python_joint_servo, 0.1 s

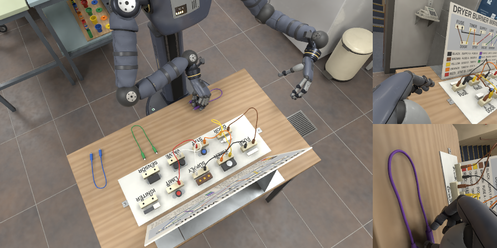R joints 44 28 -100 124 -7 -105 58, 366 -97 14, 23 -50 -84, 91 42 0, 10, tips 14 29 124, 15 64 125, 6 43 74, -10 40 66, -22 39 59. L joints 17 31 3 88 88 -74 0, 538 236 140, -16 -79 -59, -96 25 -9, 96, tips 15 12 123, 21 -106 124, 4 -106 125, -13 -107 122, -28 -104 102. Torso joints 763. Camera 941 -442 1131, -42 20 -89, 51 86 -4
right.servo_j([0.765, 0.490, -1.737, 2.170, -0.123, -1.838, 1.014])
right.gripper.move(0.010)
right.move_thumb(0.014, 0.029, 0.124)
right.move_index(0.015, 0.064, 0.125)
right.move_middle(0.006, 0.043, 0.074)
right.move_ring(-0.010, 0.040, 0.066)
right.move_little(-0.022, 0.039, 0.059)
left.servo_j([0.295, 0.549, 0.044, 1.542, 1.532, -1.294, -0.005])
left.gripper.move(0.096)
left.move_thumb(0.015, 0.012, 0.123)
left.move_index(0.021, -0.106, 0.124)
left.move_middle(0.004, -0.106, 0.125)
left.move_ring(-0.013, -0.107, 0.122)
left.move_little(-0.028, -0.104, 0.102)
torso.move(0.763)

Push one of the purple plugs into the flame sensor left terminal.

right.servo_j([0.764, 0.491, -1.739, 2.166, -0.118, -1.833, 1.015])
right.gripper.move(0.009)
right.move_thumb(0.015, 0.031, 0.124)
right.move_index(0.016, 0.062, 0.126)
right.move_middle(0.006, 0.043, 0.073)
right.move_little(-0.021, 0.039, 0.059)
left.servo_j([0.297, 0.549, 0.044, 1.540, 1.532, -1.295, -0.005])
